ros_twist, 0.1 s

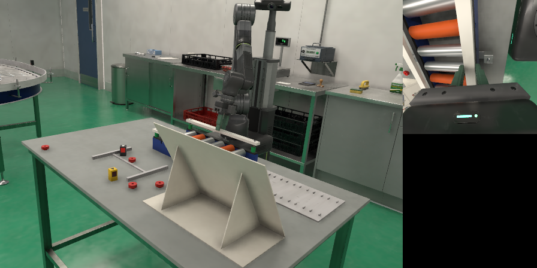R 290 101 117, 24 -1 -97, -97 0 -24, 26. Base. Camera 1420 1067 569, -69 -66 -31, -71 71 6

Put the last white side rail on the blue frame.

twist: {linear: {x: -0.002, y: 0.001, z: -0.047}, angular: {x: 0.00, y: 0.00, z: 0.00}}
gripper: {position: 0.010}
cmd_vel: {linear: {x: 0.000, y: 0.000}, angular: {z: 0.00}}
